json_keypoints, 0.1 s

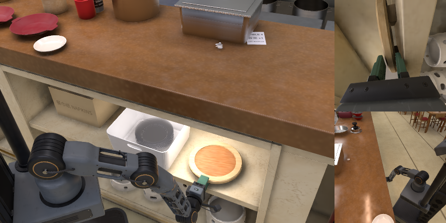R 614 39 503, 71 71 0, 0 0 -100, 27. Camera 243 -810 1705, 20 73 -65, 95 -31 -6
{"arm": {"points": [529.5, -46.6, 503.2, 614.1, 38.5, 526.8, 614.1, 38.5, 479.8]}}

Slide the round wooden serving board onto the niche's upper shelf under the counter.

{"arm": {"points": [501.8, -74.1, 505.0, 586.3, 11.0, 548.7, 586.4, 11.1, 461.8]}}
